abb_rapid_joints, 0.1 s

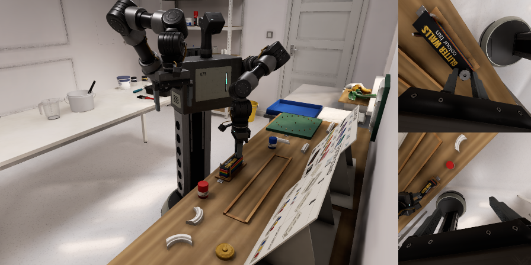R joints -25 147 35 102 -71 47 141, 473 -364 334, 0 0 -100, 0 -100 0, 110. L joints 113 -14 -121 91 -53 22 -96, 464 -63 64, 0 0 -100, -93 36 0, 30. Torso joints 653. Base. Camera 1322 -707 622, -81 42 -40, 46 89 0
T_ROB_R: MoveAbsJ [-25.0,147.0,35.2,102.3,-71.2,46.8,141.0], vmax, fine, tool0;
T_ROB_R: g_MoveTo 110.0;
T_ROB_L: MoveAbsJ [112.7,-13.8,-121.1,90.7,-52.9,21.9,-95.6], vmax, fine, tool0;
T_ROB_L: g_MoveTo 29.9;
Set_torso [653.2];
Set_base [0.0,0.0,0.0];

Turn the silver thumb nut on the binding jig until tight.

T_ROB_L: MoveAbsJ [112.8,-13.8,-121.1,90.7,-52.9,21.9,-95.9], vmax, fine, tool0;
T_ROB_L: g_MoveTo 43.5;
